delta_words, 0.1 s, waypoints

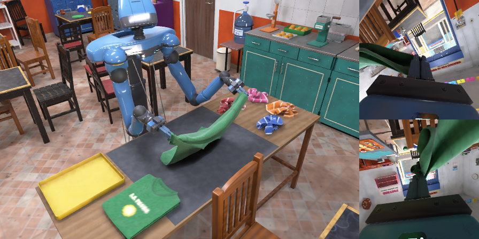R -78 837 1103, 74 26 -62, 64 0 77, 5. L 387 836 1496, 49 21 -85, 73 -63 27, 7. Base. Camera 1981, -2 56 83, 100 3 0

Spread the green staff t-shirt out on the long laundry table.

R left 2 up 2 away 2 tipaway 0 close 1 L left 1 up 2 away 2 tipaway 0 close 1
